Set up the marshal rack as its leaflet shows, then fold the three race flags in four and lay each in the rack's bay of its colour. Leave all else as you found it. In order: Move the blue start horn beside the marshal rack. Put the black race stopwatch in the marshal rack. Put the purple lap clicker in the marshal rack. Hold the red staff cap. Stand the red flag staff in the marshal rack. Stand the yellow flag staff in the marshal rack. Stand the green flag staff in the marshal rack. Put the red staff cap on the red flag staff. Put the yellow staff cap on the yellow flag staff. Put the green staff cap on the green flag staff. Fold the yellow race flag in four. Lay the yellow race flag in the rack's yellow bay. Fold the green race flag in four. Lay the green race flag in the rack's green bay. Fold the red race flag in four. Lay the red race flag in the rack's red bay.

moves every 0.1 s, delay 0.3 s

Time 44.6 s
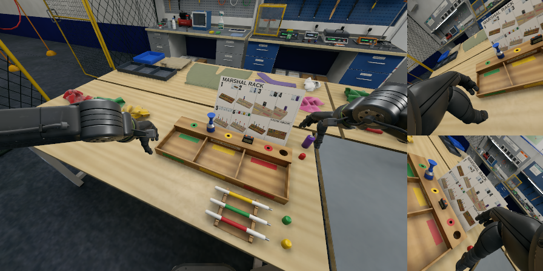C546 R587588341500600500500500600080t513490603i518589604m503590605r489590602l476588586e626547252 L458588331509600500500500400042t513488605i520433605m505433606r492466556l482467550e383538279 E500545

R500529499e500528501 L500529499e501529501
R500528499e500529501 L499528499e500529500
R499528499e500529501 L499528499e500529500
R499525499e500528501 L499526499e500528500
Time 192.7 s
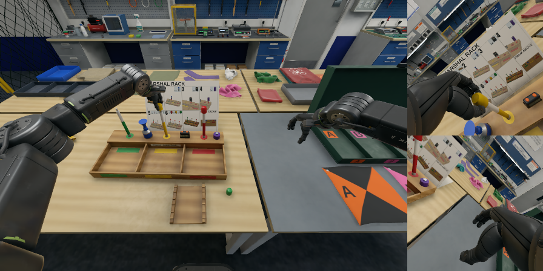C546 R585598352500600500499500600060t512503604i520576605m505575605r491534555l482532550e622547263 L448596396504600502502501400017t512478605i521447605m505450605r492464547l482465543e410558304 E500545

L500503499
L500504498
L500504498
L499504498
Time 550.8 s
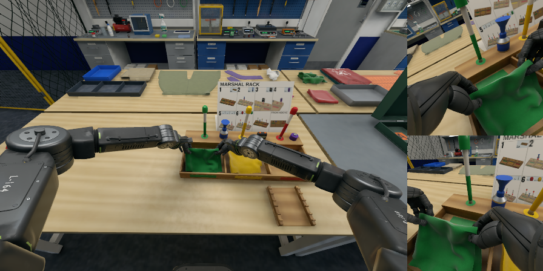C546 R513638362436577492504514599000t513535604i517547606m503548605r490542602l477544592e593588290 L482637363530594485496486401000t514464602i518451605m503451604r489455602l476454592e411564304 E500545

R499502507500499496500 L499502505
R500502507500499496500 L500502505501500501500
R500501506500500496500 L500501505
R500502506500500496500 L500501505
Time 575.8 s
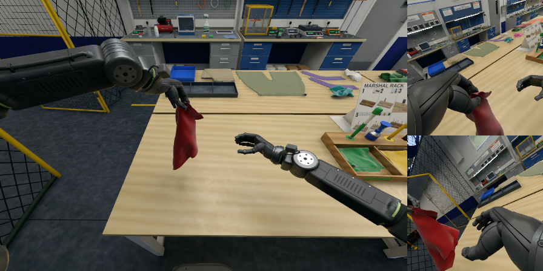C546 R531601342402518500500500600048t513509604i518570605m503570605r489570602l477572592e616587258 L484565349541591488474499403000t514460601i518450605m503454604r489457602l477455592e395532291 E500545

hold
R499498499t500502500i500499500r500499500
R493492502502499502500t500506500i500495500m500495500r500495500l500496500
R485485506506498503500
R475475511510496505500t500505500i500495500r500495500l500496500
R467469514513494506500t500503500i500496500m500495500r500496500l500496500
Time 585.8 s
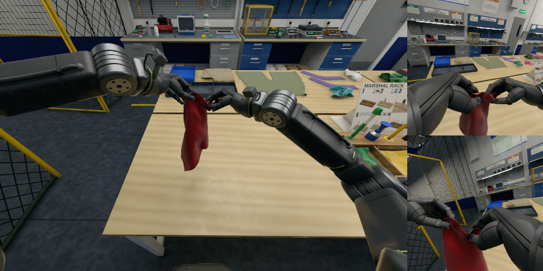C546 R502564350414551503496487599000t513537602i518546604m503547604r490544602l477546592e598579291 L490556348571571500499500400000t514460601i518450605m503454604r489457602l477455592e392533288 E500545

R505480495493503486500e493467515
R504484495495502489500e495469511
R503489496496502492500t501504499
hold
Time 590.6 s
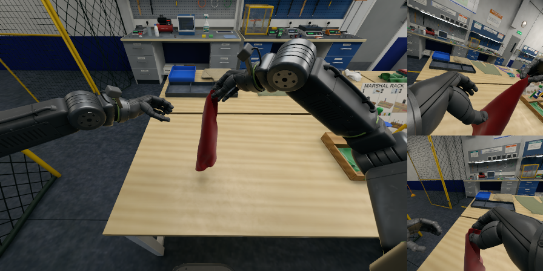C546 R506555348430571500500500600000t512538602i517546605m503547604r490542602l477544592e596564298 L468573345588547499499500400044t512489604i517433605m503433605r489432602l477431591e375551267 E500545

L482549498500499489500
L483552497500500489500
L485551496500500490500
L487544496501499491500e512554481
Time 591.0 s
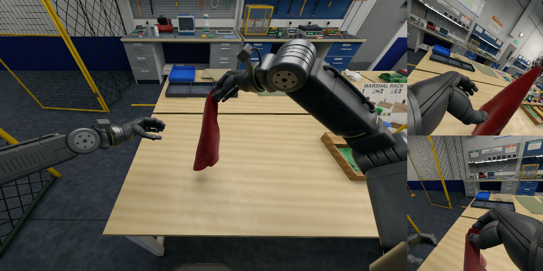C546 R506555348430571500500500600000t512538602i517546605m503547604r490542602l477544592e596564298 L461588343594534499499499400044t512489604i517433605m503433605r489432602l477431591e374565261 E500545

L491532496501499493500e512542485
L495519497e509528490
hold
hold
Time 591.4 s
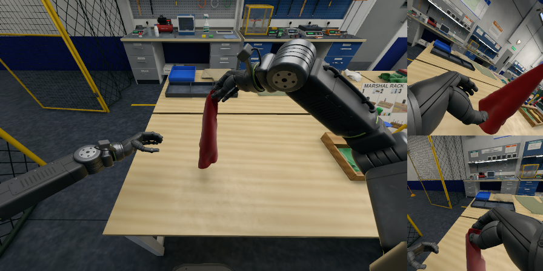C546 R506555348430571500500500600000t512538602i517546605m503547604r490542602l477544592e596564298 L456603343597524499499500400044t512489604i517433605m503433605r489432602l477431591e377582255 E500545

hold
hold
hold
hold
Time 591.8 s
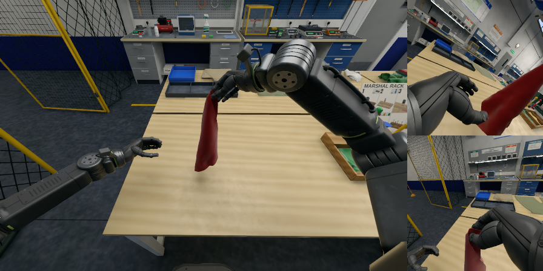C546 R506555348430571500500500600000t512538602i517546605m503547604r490542602l477544592e596564298 L455606342598521499499500400044t512489604i517433605m503433605r489432602l477431591e378585254 E500545

hold
hold
hold
hold
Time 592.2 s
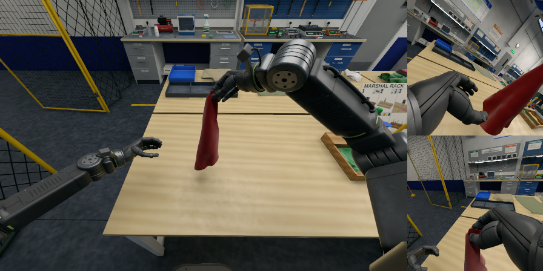C546 R506555348430571500500500600000t512538602i517546605m503547604r490542602l477544592e596564298 L455606342598521500500500400044t512489604i517433605m503433605r489432602l477431591e378585254 E500545

hold
hold
hold
hold
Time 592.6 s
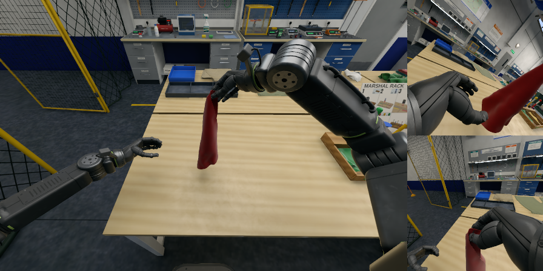C546 R506555348430571500500500600000t512538602i517546605m503547604r490542602l477544592e596564298 L455606342598521499500500400044t512489604i517433605m503433605r489432602l477431591e378585254 E500545

hold
hold
L502499499
hold
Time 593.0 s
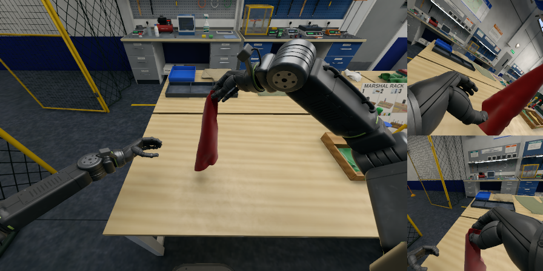C546 R506555348430571500500500600000t512538602i517546605m503547604r490542602l477544592e596564298 L455606342598521499500500400044t512489604i517433605m503433605r489432602l477431591e378585254 E500545

hold
hold
hold
hold
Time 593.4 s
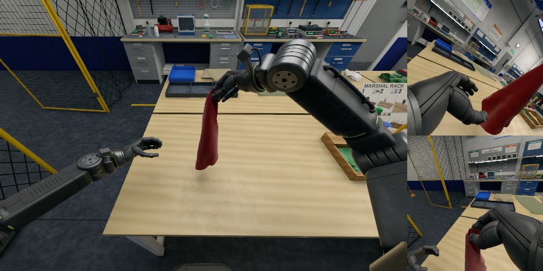C546 R506555348430571500500500600000t512538602i517546605m503547604r490542602l477544592e596564298 L455606342598521499500500400044t512489604i517433605m503433605r489432602l477431591e378585254 E500545

hold
hold
hold
hold
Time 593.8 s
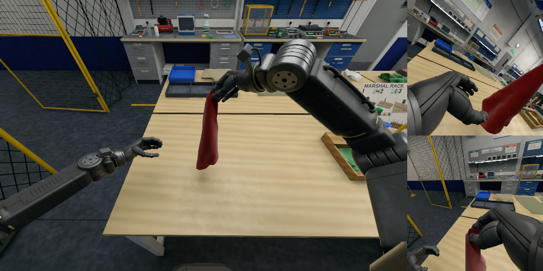C546 R506555348430571500500500600000t512538602i517546605m503547604r490542602l477544592e596564298 L455606342598521499500500400044t512489604i517433605m503433605r489432602l477431591e378585254 E500545

hold
hold
hold
hold
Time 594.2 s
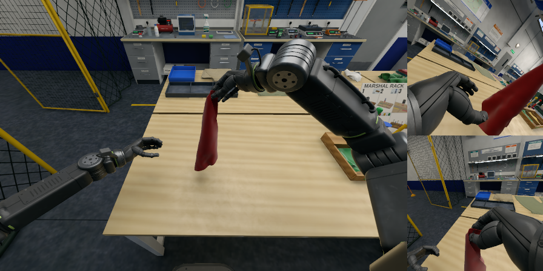C546 R506555348430571500500500600000t512538602i517546605m503547604r490542602l477544592e596564298 L455606342598521499499500400044t512489604i517433605m503433605r489432602l477431591e378585254 E500545

hold
hold
hold
hold
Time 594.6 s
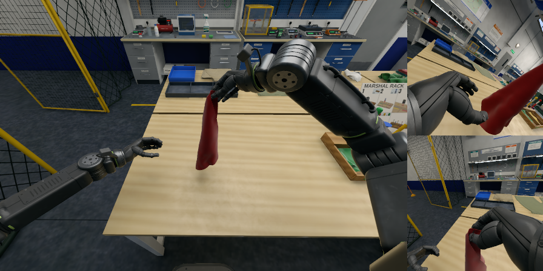C546 R506555348430571500500500600000t512538602i517546605m503547604r490542602l477544592e596564298 L455606342598521499500500400044t512489604i517433605m503433605r489432602l477431591e378585254 E500545

hold
hold
hold
hold
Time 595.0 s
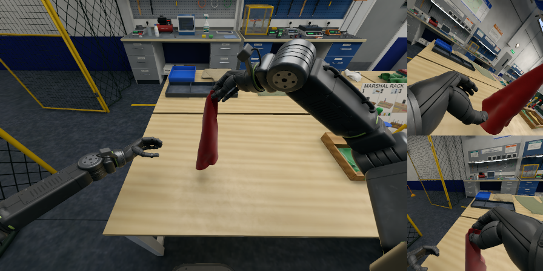C546 R506555348430571500500500600000t512538602i517546605m503547604r490542602l477544592e596564298 L455606342598521499500500400044t512489604i517433605m503433605r489432602l477431591e378585254 E500545

hold
hold
hold
hold
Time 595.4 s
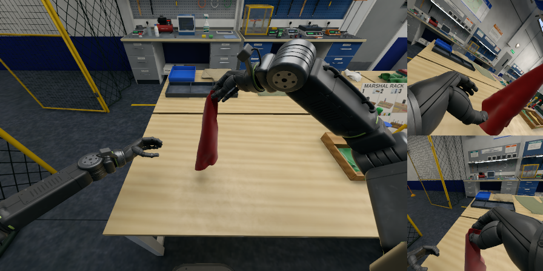C546 R506555348430571500500500600000t512538602i517546605m503547604r490542602l477544592e596564298 L455606342598521499500500400044t512489604i517433605m503433605r489432602l477431591e378585254 E500545

hold
hold
hold
hold
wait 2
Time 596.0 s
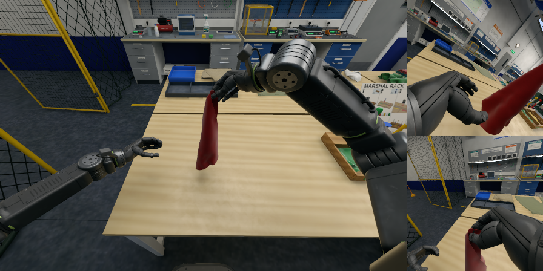C546 R506555348430571500500500600000t512538602i517546605m503547604r490542602l477544592e596564298 L455606342598521499500500400044t512489604i517433605m503433605r489432602l477431591e378585254 E500545

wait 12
R500500499500502499500
R499500499499505498500e498489503
R499499498497509495500e497481505
R499499498496512494500e495473506
R499499498495514493500e493467507
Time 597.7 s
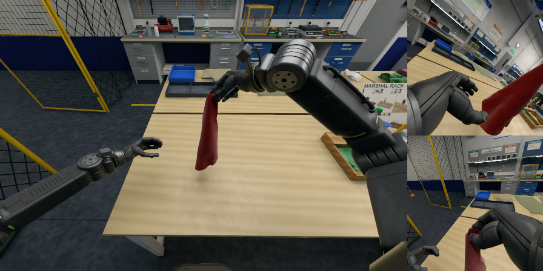C546 R505555348430572501502500600000t512538602i517546605m503547604r490542602l477544592e596563298 L455606342598521499500500400044t512489604i517433605m503433605r489432602l477431591e378585254 E500545

R499499499495515492500e493466506
R499500499494515492500e490463506
R499499499494515492500e489457504
R499500499494515492500e489452501
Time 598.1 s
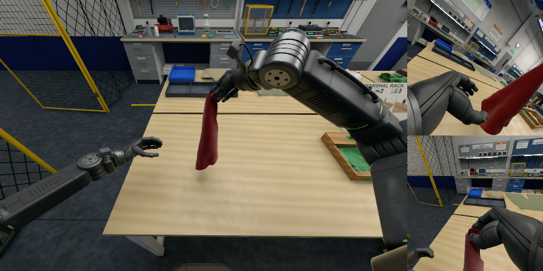C546 R505555348436577507516505599000t512538602i517546605m503547604r490542602l477544592e595554300 L455606342598521499499500400044t512489604i517433605m503433605r489432602l477431591e378585254 E500545

R500499499495516492500e488447498
R500499499495516492500e484445496
R501499500495516492500e482446494
R500499500495515492500e478448493
